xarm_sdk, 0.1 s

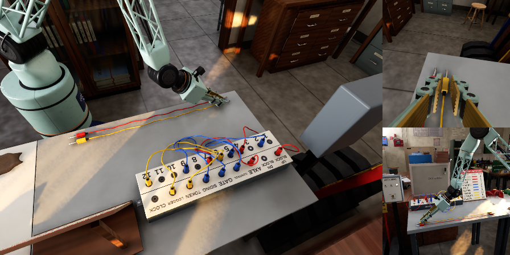R 772 -417 34, 77 1 -64, 1 -100 -1, 19. Base. Camera 365 -995 700, 26 56 -79, 93 -37 5
arm.set_servo_cartesian([771.9, -417.3, 34.3, -179.5, -50.2, 0.3])
arm.set_gripper_position(91)
base.move(0.0, 0.0, 0.0)

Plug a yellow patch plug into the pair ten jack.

arm.set_servo_cartesian([771.4, -416.5, 29.3, -179.6, -50.2, 0.2])
base.move(-0.1, 0.0, 0.0)
